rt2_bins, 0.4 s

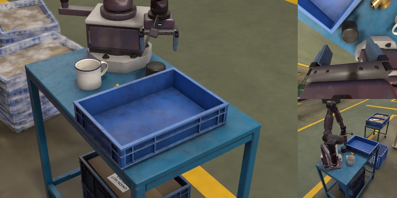R 164 173 147, -4 0 -100, 19 -98 0, 94. Camera 1451 374 791, -82 -15 -55, -18 98 0

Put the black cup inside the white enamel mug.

0 120 120 92 126 130 137 0
